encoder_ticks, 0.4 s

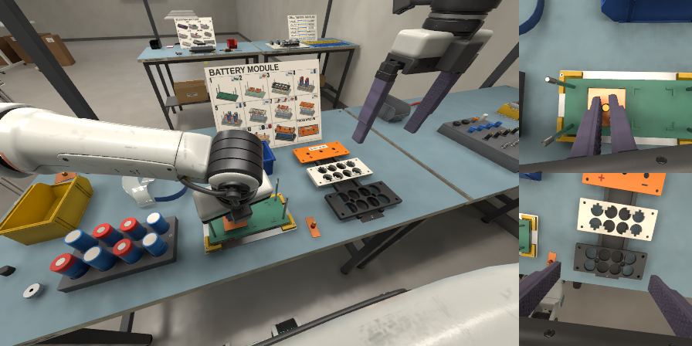R joints 126 69 -94 103 -70 115 -142, 381 -373 228, 0 0 -100, 0 -100 0, 128. L joints 102 6 -98 112 -100 88 -65, 388 -25 47, 34 6 -94, 16 -99 0, 11. Torso joints 305. Base. Camera 148 -23 426, 68 -20 -71, -28 -96 0
3478,2832,973,3216,1252,3354,430,128,3206,2113,938,3317,915,3054,1312,11,305,0,0,2048

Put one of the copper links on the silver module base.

3478,2831,973,3215,1252,3354,429,128,3197,2121,930,3321,903,3044,1312,26,305,0,0,2048
